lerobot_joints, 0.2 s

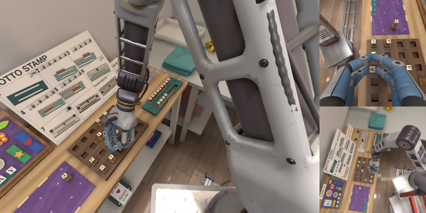R joints -40 36 123 48 46 -63, 495 357 67, -50 28 -82, 48 88 0, 0, tips 18 -5 145, 18 5 145, -18 11 146, -18 -13 146. Torso joints 430. Base. Head 2 52. Camera 278 193 578, 61 2 -79, 4 -100 0
{"j1.pos": -39.6, "j2.pos": 36.2, "j3.pos": 123.4, "j4.pos": 47.9, "j5.pos": 45.8, "j6.pos": -63.2, "grip.pos": 0, "thumb_x.pos": 18.4, "thumb_y.pos": -5.3, "thumb_z.pos": 145.1, "index_x.pos": 18.4, "index_y.pos": 5.0, "index_z.pos": 144.9, "middle_x.pos": -18.4, "middle_y.pos": 11.0, "middle_z.pos": 146.3, "ring_x.pos": -18.4, "ring_y.pos": -13.1, "ring_z.pos": 146.2, "t1.pos": 430.0, "forward.pos": 0.0, "left.pos": 0.0, "turn_left.pos": 0.0, "pan.pos": 2.3, "tilt.pos": 52.1}

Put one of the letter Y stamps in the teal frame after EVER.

{"j1.pos": -36.5, "j2.pos": 33.6, "j3.pos": 121.9, "j4.pos": 43.4, "j5.pos": 49.5, "j6.pos": -60.1, "grip.pos": 0, "thumb_x.pos": 18.4, "thumb_y.pos": 8.3, "thumb_z.pos": 138.0, "index_x.pos": 18.4, "index_y.pos": -15.8, "index_z.pos": 133.0, "middle_x.pos": -18.4, "middle_y.pos": -13.9, "middle_z.pos": 133.6, "ring_x.pos": -18.4, "ring_y.pos": 11.9, "ring_z.pos": 133.6, "t1.pos": 430.0, "forward.pos": 0.0, "left.pos": 0.0, "turn_left.pos": 0.0, "pan.pos": 2.4, "tilt.pos": 52.1}
